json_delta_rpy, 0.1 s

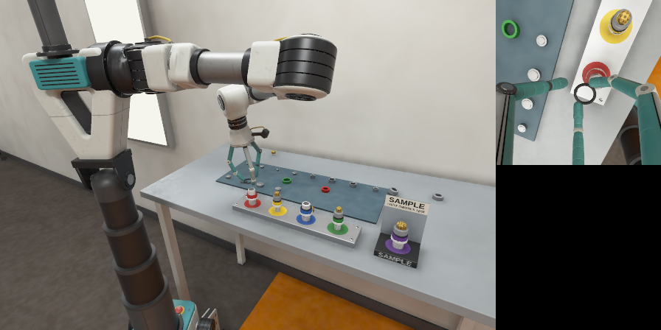R 197 -385 107, 14 -10 -99, -80 57 -17, 37, tips 0 -25 199, 21 13 200, -22 12 199. Base. Camera -649 -550 561, 89 18 -42, 16 -98 -8

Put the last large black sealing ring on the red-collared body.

{"arm": {"position": {"x": -3.1, "y": -2.0, "z": -3.5}, "grip": 0.19}}
